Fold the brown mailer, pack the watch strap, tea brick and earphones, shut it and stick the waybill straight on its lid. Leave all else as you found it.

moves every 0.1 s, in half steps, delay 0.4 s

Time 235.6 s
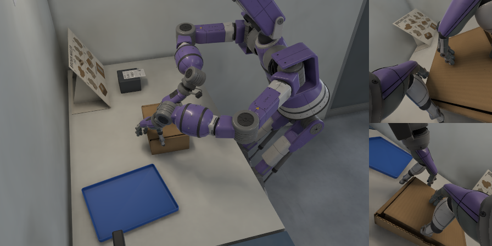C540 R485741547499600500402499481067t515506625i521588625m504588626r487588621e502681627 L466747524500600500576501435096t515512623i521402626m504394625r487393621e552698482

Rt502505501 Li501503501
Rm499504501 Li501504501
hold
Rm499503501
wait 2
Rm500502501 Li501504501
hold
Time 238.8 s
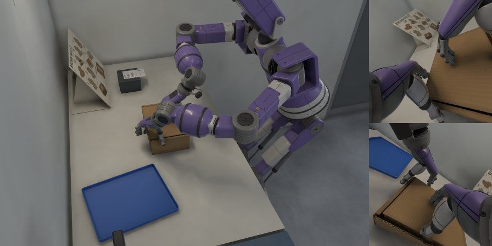C540 R485741547500600500402500481069t515505624i521588625m504588625r487588621e502681627 L465747524500600500576501435096t515512623i521401626m504394625r487393621e552698482

R514498493498498508500t502508501 L507506500499500498500i502495498
R538480478495494521500 L518508497499496498500
R549478476492494530500e503488469 L520508498499494498500i502495498
R541490489493498529500t501500500m501500499
R530504501494500526500t499495499 L504500499i500495498
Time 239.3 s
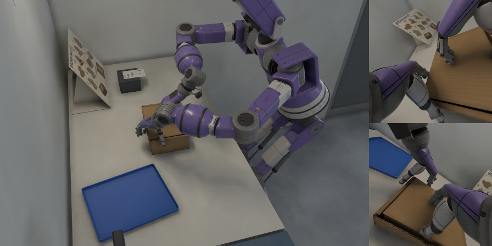C540 R485741547499600500402499481069t515505624i521588625m504588625r487588621e502681627 L466747524500600500576501435096t515512623i521398625m504394625r487393621e552698481

R525510505495500525500t498494499
R519516504495500528500 L500500500i499495498
R511522502493500532500 Li499498499
R497524499494500526500e505516479 Li499499500
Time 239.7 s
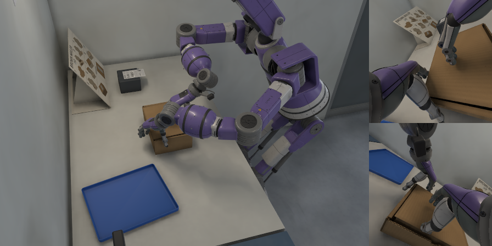C540 R492738544482598496404482479061t517512625i521588625m503587626r487588621e502680623 L469748523500600500578500437096t515512623i523396625m504394625r487393621e554698480

R481524496497500514500t501498501
R475510493
Rt501503501
R504498502t501506501 L495494496i501502501
